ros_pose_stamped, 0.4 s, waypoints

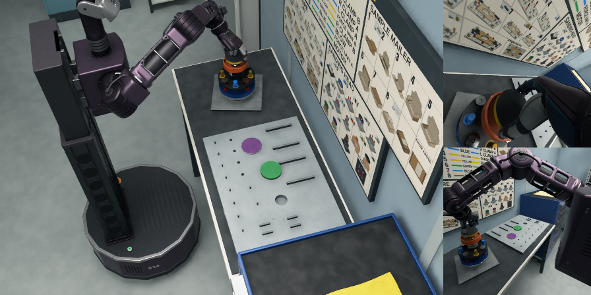R 515 81 207, 1 0 -100, 61 -79 0, 69, tips 13 -2 105, 20 79 105, 5 79 105, -9 36 47, -18 35 43. Base. Camera 131 -1399 1577, 12 61 -78, 96 -28 -7
pose: {position: {x: 0.5153, y: 0.0811, z: 0.2070}, orientation: {x: 0.946, y: 0.324, z: 0.002, w: 0.001}}
gripper: {position: 0.0685}
thumb: {thumb_x: 0.0127, thumb_y: -0.0020, thumb_z: 0.1046}
index: {index_x: 0.0199, index_y: 0.0790, index_z: 0.1053}
middle: {middle_x: 0.0053, middle_y: 0.0793, middle_z: 0.1051}
ring: {ring_x: -0.0089, ring_y: 0.0357, ring_z: 0.0467}
little: {little_x: -0.0183, little_y: 0.0347, little_z: 0.0429}
base: {forward: 0.0000, left: 0.0000, turn_left: 0.000}

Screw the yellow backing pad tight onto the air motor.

pose: {position: {x: 0.5159, y: 0.0803, z: 0.2079}, orientation: {x: 0.946, y: 0.325, z: 0.002, w: 0.000}}
gripper: {position: 0.0761}
thumb: {thumb_x: 0.0127, thumb_y: -0.0065, thumb_z: 0.1044}
index: {index_x: 0.0201, index_y: 0.0834, index_z: 0.1054}
middle: {middle_x: 0.0054, middle_y: 0.0837, middle_z: 0.1052}
ring: {ring_x: -0.0091, ring_y: 0.0359, ring_z: 0.0463}
little: {little_x: -0.0180, little_y: 0.0347, little_z: 0.0430}
base: {forward: 0.0001, left: 0.0000, turn_left: 0.001}
